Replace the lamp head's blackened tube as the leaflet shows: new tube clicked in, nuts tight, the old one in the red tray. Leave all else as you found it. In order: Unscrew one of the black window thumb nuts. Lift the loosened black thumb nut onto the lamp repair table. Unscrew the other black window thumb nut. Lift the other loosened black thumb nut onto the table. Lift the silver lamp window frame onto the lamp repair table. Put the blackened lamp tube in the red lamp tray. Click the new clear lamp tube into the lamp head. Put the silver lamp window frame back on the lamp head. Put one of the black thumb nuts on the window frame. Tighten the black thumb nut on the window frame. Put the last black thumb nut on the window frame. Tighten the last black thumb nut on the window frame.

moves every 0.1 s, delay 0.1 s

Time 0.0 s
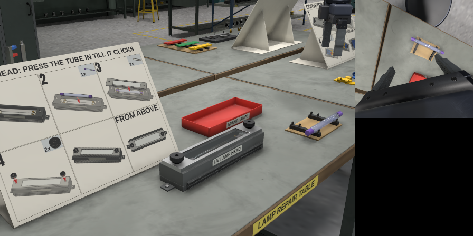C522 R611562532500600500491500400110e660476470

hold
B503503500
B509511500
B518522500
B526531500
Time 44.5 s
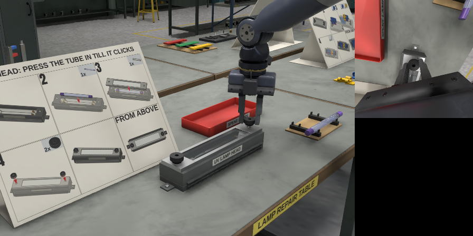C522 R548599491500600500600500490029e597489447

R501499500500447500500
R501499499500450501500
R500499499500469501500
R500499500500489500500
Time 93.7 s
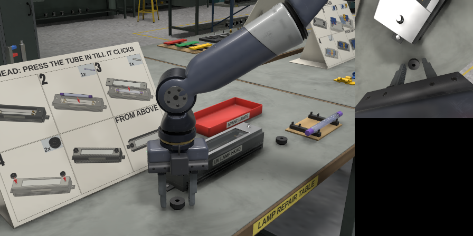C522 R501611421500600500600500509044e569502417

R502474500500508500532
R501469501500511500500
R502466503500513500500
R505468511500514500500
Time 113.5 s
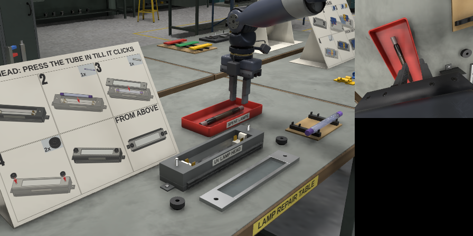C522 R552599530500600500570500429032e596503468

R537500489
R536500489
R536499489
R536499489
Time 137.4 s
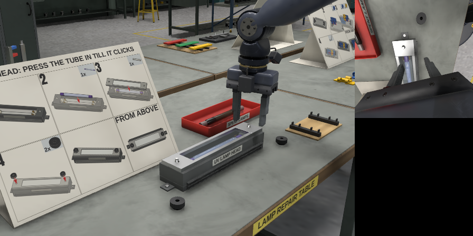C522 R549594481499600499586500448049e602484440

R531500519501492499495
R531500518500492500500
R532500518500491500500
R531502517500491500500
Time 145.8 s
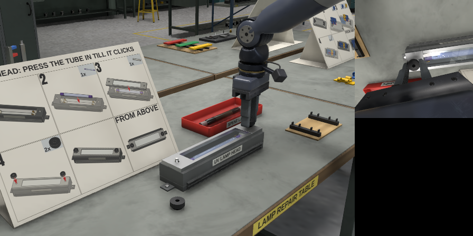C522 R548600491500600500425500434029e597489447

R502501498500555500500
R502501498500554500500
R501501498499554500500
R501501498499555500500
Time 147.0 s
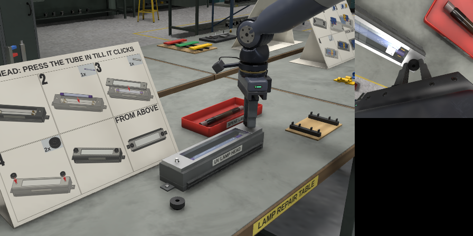C522 R548600491500600500514500599029e597489447

R500501499500533500500
R500501499500512500500
hold
hold
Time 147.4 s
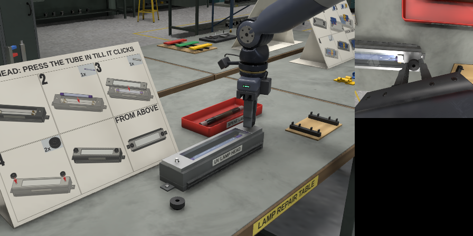C522 R548600491500600500542500591029e597489447

R500501499500500500514
R500501499500500500510
hold
hold
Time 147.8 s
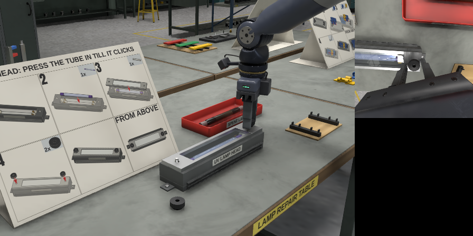C522 R548601490500600500542500591039e597489447

R500499500500499500500
R500498500500492500500
R500498500500483501500
R501498500500468501500
R501499500500454500500
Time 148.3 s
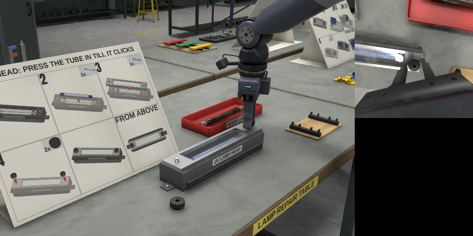C522 R548600491500600500524500597039e597489447

R500499500500447500500
R500500500500447500500
R501500500500447500500
R501500500500447500500
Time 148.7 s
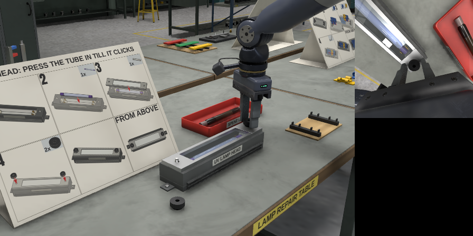C522 R548600491500600500450500586039e597489447

R500499500500447500500
R500499500500447500500
R501500499500446500500
R501500499500446500500
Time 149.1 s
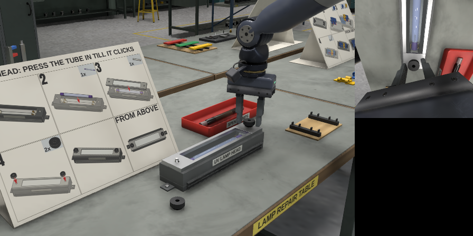C522 R548600491500600500403500524039e597489447

R501500500500447500500
R501500500500447500500
R501500500500447500500
R500499500500447500500
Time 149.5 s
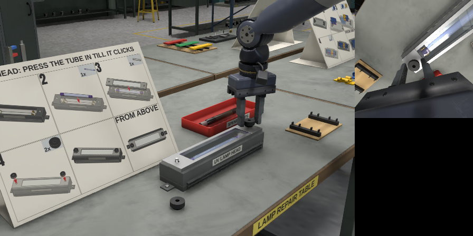C522 R548600491500600500415500447039e597489447

R500499500500447500500
R500499499500447500500
R501500499500446500500
R501500500500447500500
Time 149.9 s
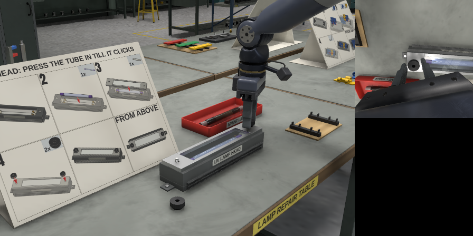C522 R548600491500600500479500402039e597489447

R501499500500448500500
R500499500500447500500
R500499500500446500500
R500500500500447500500
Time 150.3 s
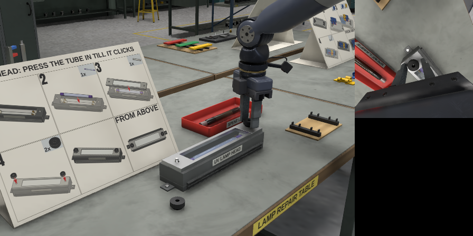C522 R548600491500600500554500416039e597489447

R501500500500446500500
R501500499500447500500
R501500499500447500500
R500499500500447500500
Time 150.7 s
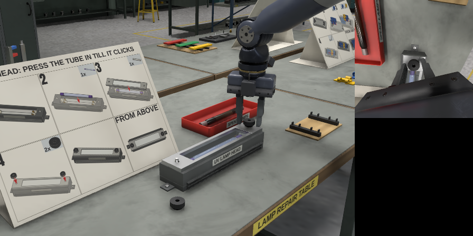C522 R548600491500600500598500480039e597489447

R500499500500447500500
R501500500500450501500
R501500500500468501500
hold
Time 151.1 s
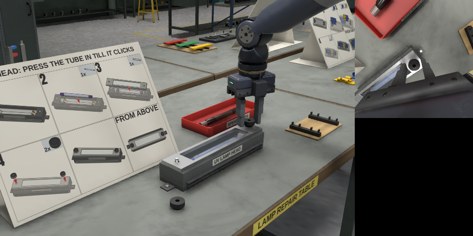C522 R548600491500600500586500551039e597489447

hold
R501499500500500500461
hold
hold
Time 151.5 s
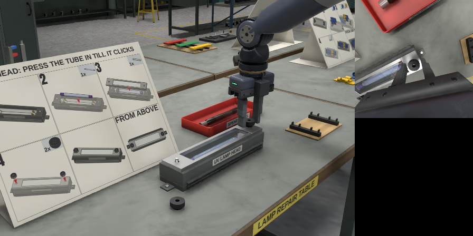C522 R548600491500600500584500555032e597489447

hold
hold
hold
R500501500500508500500
R500501500500519500500
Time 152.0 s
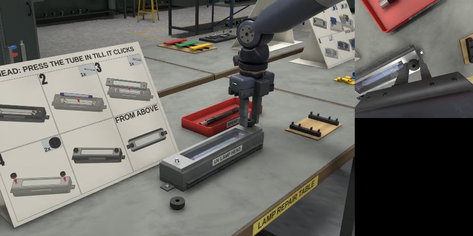C522 R548600491500600500584500554029e597489447

R500501500500534500500
R500501500500546500500
R500501500500552500500
R500501500500554500500
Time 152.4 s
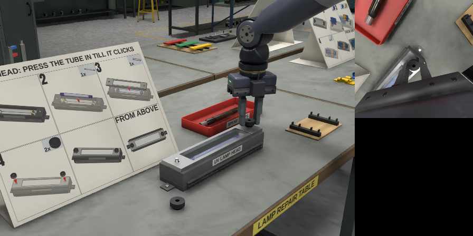C522 R548600491500600500600500502029e597489447

R500501500500553500500
R501501500500554500500
R501501500500554500500
R501501500500555500500
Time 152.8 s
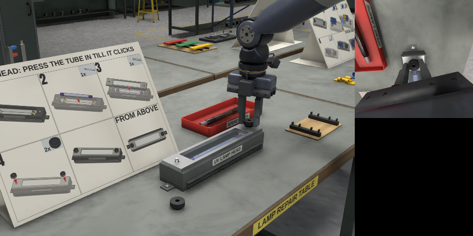C522 R548600491500600500572500430029e597489447

R501500500500554500500
R501500499500554500500
R501500499500553500500
R501500499500553500500
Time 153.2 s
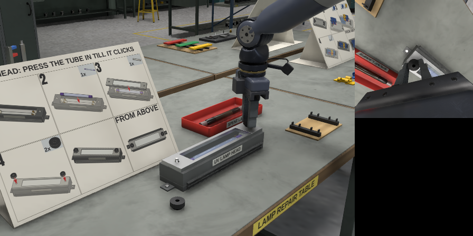C522 R548600491500600500499500400029e597489447

R501500499500554500500
R501500499500554500500
R501500499500554500500
R501500499500553500500
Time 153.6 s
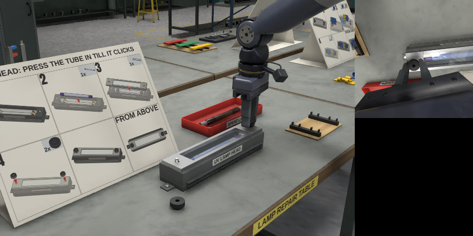C522 R548600491500600500427500431029e597489447

R501500499500553500500
R501500499500553500500
R501500499500553500500
R500500499500554500500
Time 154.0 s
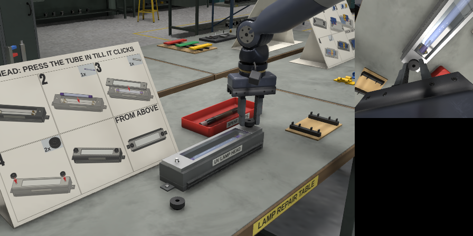C522 R548600491500600500400500503029e597489447

R500500499500553500500
R500500499500553500500
R500500499500553500500
R500500499500553500500
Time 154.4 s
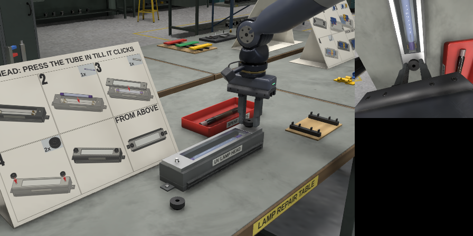C522 R548600491500600500432500574029e597489447

R500500499500553500500
R500500498500554500500
R500500499500554500500
R500500499500550500500
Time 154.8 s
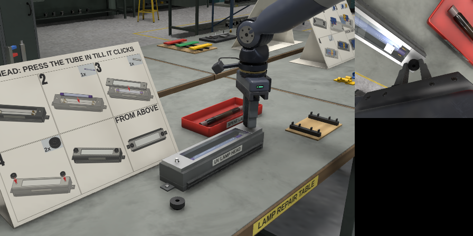C522 R548601491500600500506500600029e597489447

R500500499500531500500
R500500499500511500500
hold
hold
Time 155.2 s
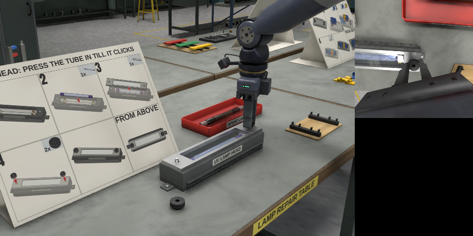C522 R548601491500600500542500591029e597489447

R500500499500500500514
R500500499500499500510
hold
hold
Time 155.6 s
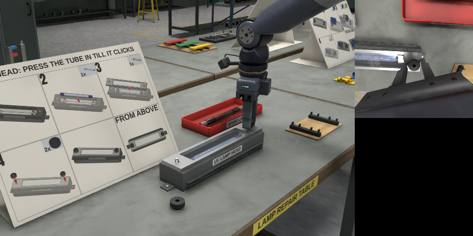C522 R548601490500600500542500591039e597489447

R501499500500499500500
R501499500500492500500
R500499500500482500500
R500499500500467500500
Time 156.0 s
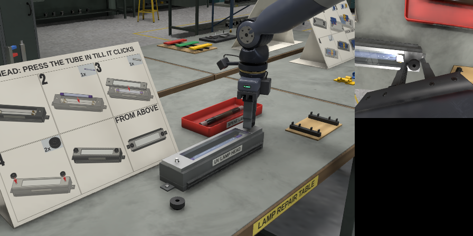C522 R548601491500600500530500595039e597489447

R500500500500454500500
R501500500500448500500
R501500500500447500500
R501499500500447501500
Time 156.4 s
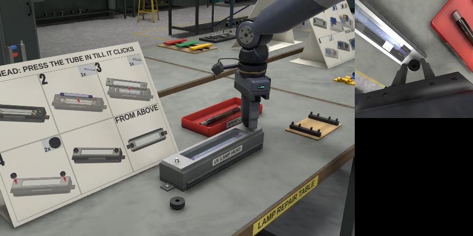C522 R548601491501600500459500591039e597489447

R500499500500447500500
R501499500500447500500
R501500500500447500500
R501500500500447500500
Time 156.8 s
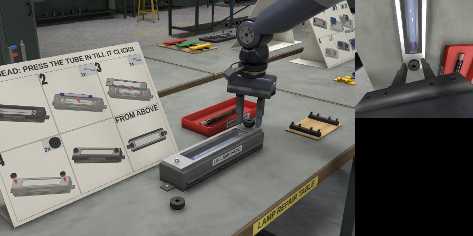C522 R548601491500600500406500534039e597489447

R500500499500446500500
R500500499500446500500
R501499500500447500500
R501499500500447500500
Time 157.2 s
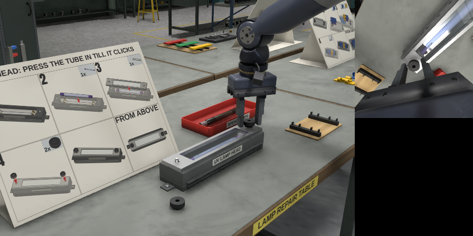C522 R548601491500600500410500456039e597489447

R501499500500447500500
R500500500500447500500
R500500500500447500500
R501500499500446500500
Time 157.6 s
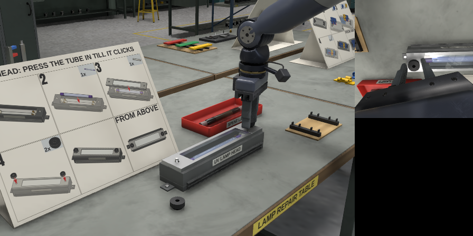C522 R548601491500600500468500405039e597489447

R501499499500447500500
R501499500500448500500
R500499500500447500500
R500500500500447500500
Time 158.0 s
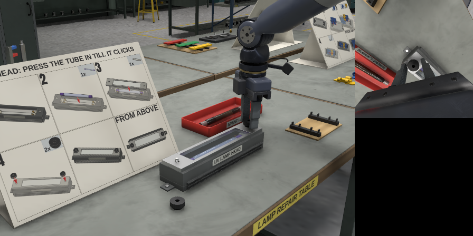C522 R548601491500600500546500411039e597489447

R500500500501447500500
R501500500501447500500
R501499500500447500500
R501499500500447500500
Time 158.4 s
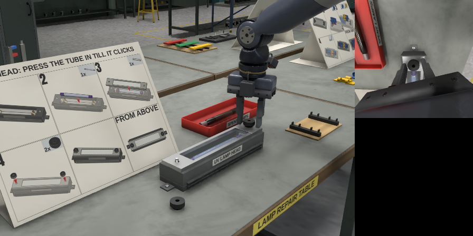C522 R548601491500600500596500471039e597489447

R501499499500447500500
R500499499500446500500
R500500499500450500500
R500500500500469500500
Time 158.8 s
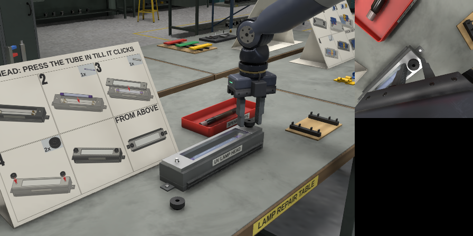C522 R548601490500600500589500547039e597489447

R501500500500489500500
hold
R501499500500500500461
hold
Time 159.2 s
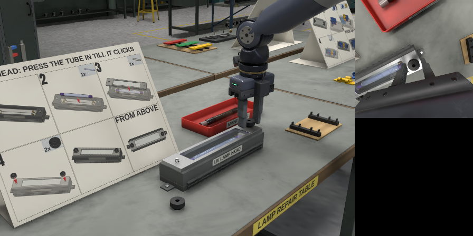C522 R548601491500600500583500555033e597489447

hold
hold
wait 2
R500500500500508500500
R500501500500519500500
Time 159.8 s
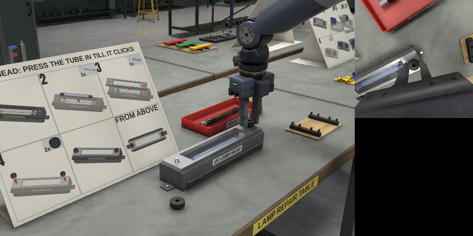C522 R548601491500600500584500554029e597489447

R500501500500534500500
R501501500500546500500
R501501500500552500500
R501500500500553500500
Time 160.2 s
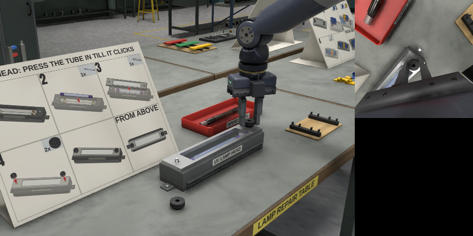C522 R548601491500600500600500502029e597489447

R501500500500554500500
R501500500500553500500
R501500500500553500500
R502500499500554500500
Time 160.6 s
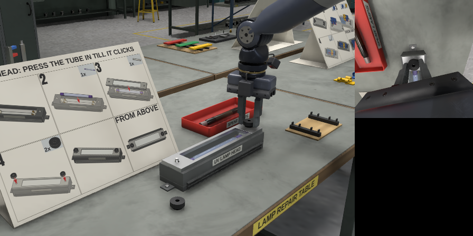C522 R547601491500600500571500430029e597489447

R502500499500553500500
R502500499500553500500
R502500499500553500500
R502500499500553500500
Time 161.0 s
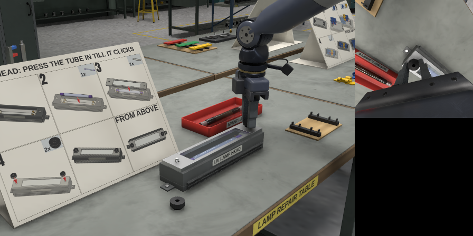C522 R547601491500600500499500400029e597489447

R502500499500553499500
R502500499500553499500
R502500498500554500500
R501500498500553500500
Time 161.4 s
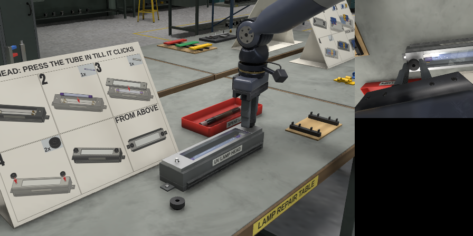C522 R548601491500600500428500431029e597489447

R501500498500553499500
R501500498500553499500
R501500498500553500500
R501500498499553500500
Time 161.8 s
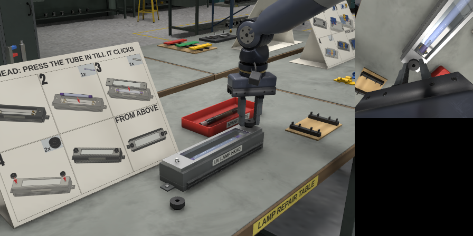C522 R548601491500600500400500503029e597489447

R501500498499553500500
R501499498500553500500
R501499498500554500500
R500500498500553500500
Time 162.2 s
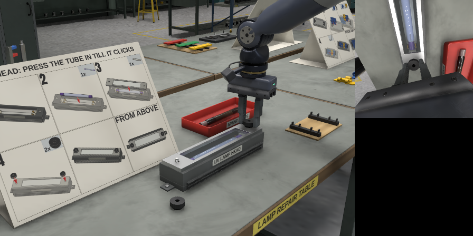C522 R548601491500600500432500573029e597489447

R500500498500554500500
R500500498500554500500
R500500499500553500500
R500500499500550500500
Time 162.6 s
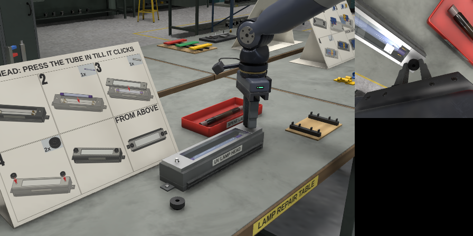C522 R548601491500600500506500600029e597489447

R500500499500531500500
hold
R500500499500502500500
hold
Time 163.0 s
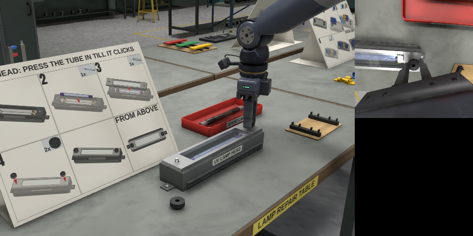C522 R548601491500600500542500591029e597489447

hold
R500500499500500500515
R500500499500499500510
hold
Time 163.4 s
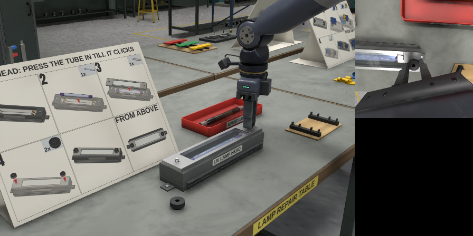C522 R548601491500600500543500590036e597489447

hold
R500499500500499500500
R500499500500492500500
R500500500500483500500
